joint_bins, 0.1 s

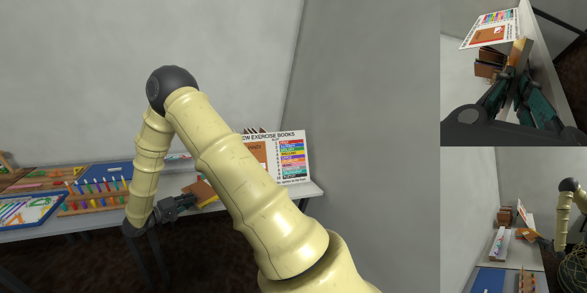R joints 125 -8 26 114 -83 -97 -101, 645 -179 61, 23 -95 -19, -5 18 -98, 12. Torso joints 490. Base. Head -29 28. Camera 130 -44 607, 77 -43 -47, -48 -88 0

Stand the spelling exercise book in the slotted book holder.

131 129 129 129 128 129 128 0 128 128 128 128 128 128
